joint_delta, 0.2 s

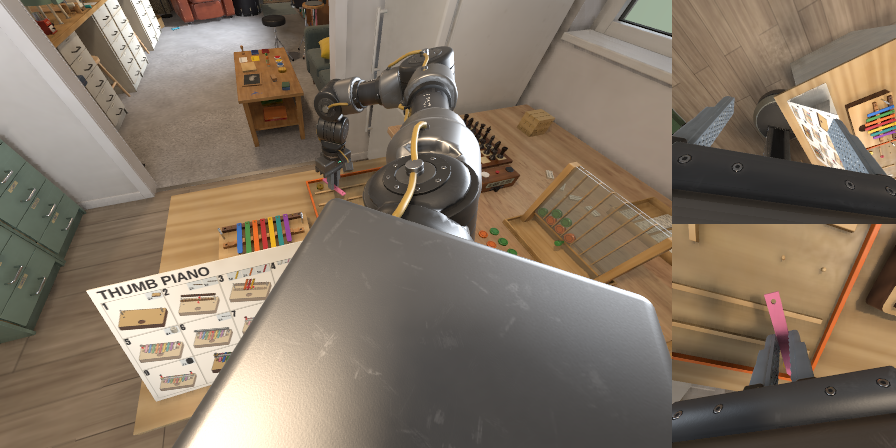R joints 71 85 -93 88 -68 -1 116, 349 -653 869, 0 0 -100, 39 92 0, 13. L joints 127 -11 -143 43 -84 67 129, 624 108 1250, 0 0 -100, 0 -100 0, 110. Torso joints 780. Head -66 52. Camera 80 -69 1469, 25 -56 -79, -91 -41 0

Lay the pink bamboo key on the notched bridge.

R508489508522483489441487 L500500501500500500500500 E501500
